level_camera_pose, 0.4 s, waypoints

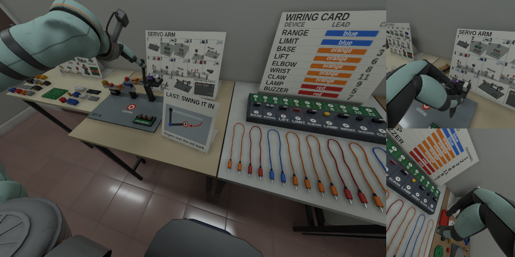R 459 174 158, 26 96 -13, 58 -5 82, 12, tips 13 22 105, 13 57 106, 6 36 62. L -193 199 447, 49 80 35, 59 -1 -81, 6, tips 14 -25 104, 13 -51 106, 6 -38 53. Base. Head 17 39. Camera 1261, -6 79 61, 100 7 0
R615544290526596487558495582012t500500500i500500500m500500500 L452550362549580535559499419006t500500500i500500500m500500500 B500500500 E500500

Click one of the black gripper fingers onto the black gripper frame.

L449552374538564567587501451000t501489497i501510497
